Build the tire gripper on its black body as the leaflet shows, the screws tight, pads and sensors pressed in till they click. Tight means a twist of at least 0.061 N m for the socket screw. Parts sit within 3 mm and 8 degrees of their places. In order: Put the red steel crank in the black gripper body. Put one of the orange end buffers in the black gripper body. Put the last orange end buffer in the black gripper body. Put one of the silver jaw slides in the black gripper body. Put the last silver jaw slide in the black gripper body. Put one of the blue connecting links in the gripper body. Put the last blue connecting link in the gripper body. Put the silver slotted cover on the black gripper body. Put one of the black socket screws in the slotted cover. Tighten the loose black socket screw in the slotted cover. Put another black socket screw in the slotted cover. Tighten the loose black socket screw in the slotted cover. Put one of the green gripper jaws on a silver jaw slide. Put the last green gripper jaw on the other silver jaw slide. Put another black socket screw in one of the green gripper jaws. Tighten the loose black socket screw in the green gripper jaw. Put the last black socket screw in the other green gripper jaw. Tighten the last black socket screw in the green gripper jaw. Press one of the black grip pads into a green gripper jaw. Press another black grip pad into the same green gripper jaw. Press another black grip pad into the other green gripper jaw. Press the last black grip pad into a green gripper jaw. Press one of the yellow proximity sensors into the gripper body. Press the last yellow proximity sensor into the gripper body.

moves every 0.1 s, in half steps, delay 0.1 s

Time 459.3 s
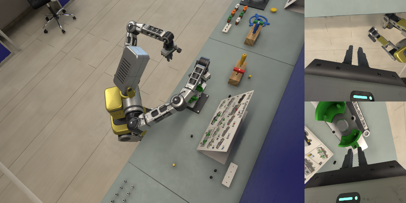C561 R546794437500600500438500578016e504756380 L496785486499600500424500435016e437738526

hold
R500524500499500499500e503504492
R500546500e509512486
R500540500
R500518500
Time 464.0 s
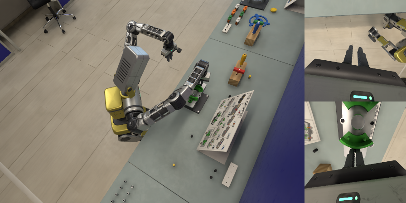C561 R546802436500600499407501537007e501748380 L496785486499600500424500435016e437738526

R500502500500504500500
hold
hold
R500502500501500501515
R500502500501500501509
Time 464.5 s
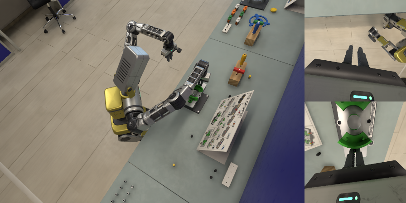C561 R546802436501600500408501539007e501748380 L496785486499600500424500435016e437738526

R501502499500498500500
hold
R500494500
R500472500
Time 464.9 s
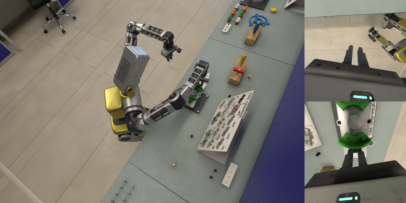C561 R546802436500600500408500538016e501748380 L496785486499600500424500435016e437738526

R501450501500492500500
R500460500500454500500
R499486501500412500500
R501500499500392500500
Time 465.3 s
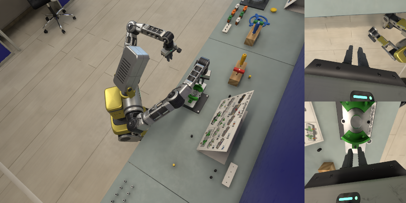C561 R546794437500600500401500516016e500747381 L496785486499600500424500435016e437738526

R500502500500386500500
R500500500500386500500
R500500500499386499500
R500500500499388499500
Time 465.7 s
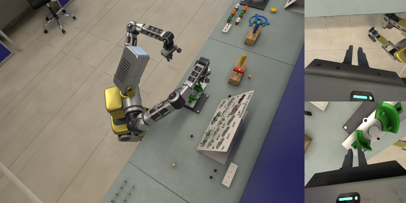C561 R546795437501600500428500430016e501749380 L496785486499600500424500435016e437738526

R500502500500386500500
R500500500499386501500
R501500499500388500500
R500500500500388500500
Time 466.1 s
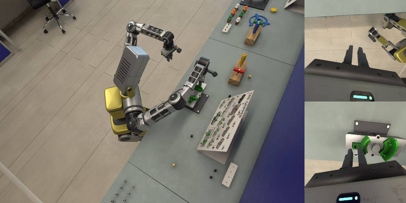C561 R546795437500600500493500400016e502751380 L496785486499600500424500435016e437738526

R500500500500386500500
R499500501500386500500
R500500500500386500500
R501500499500386500500
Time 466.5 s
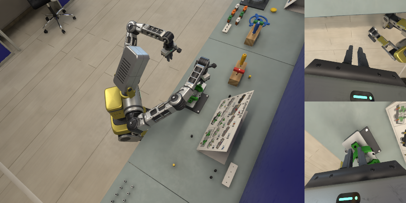C561 R546795437500600500570500428016e503752380 L496785486499600500424500435016e437738526

R500500500500386500500
R500500500499388499500
R500500500500388500500e499498501
R500500500500386500500
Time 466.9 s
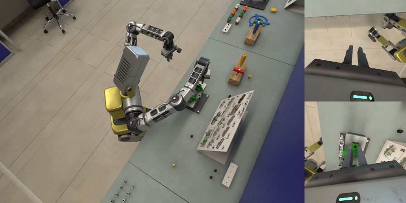C561 R546795436501600500600499503016e503753380 L496785486499600500424500435016e437738526

R499500501500386500500
R500502500499386501500
R500500500499386501500
R500500500500386500500
